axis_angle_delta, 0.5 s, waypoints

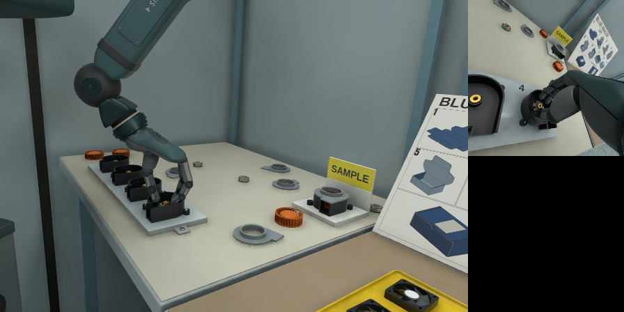R 183 -245 45, 0 -1 -100, 40 -92 1, 21, tips 15 28 125, 24 64 126, 7 64 125. Base. Camera -354 -562 286, 92 31 -24, 33 -94 5

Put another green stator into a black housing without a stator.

position: 8.7 -2.0 3.0; rotation: 0.00 0.01 1.00 12.1; gripper: 2.3; thumb: 0.0 0.0 -0.1; index: 0.0 0.1 0.0; middle: 0.0 0.2 0.0
base: 0.0 0.0 0.0
